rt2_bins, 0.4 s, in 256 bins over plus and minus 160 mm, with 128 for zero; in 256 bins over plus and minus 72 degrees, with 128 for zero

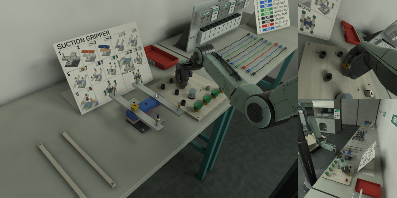R 78 -674 21, -1 -4 -100, -18 -98 4, 23, tips 20 34 149, 30 77 150, 8 76 150, -13 48 79. Base. Camera 611 143 669, -32 -71 -62, -93 36 6

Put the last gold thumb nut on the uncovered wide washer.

0 129 128 135 127 127 129 241 128 135 127 127 124 128 128 125 127 128 128 125 128 128 128
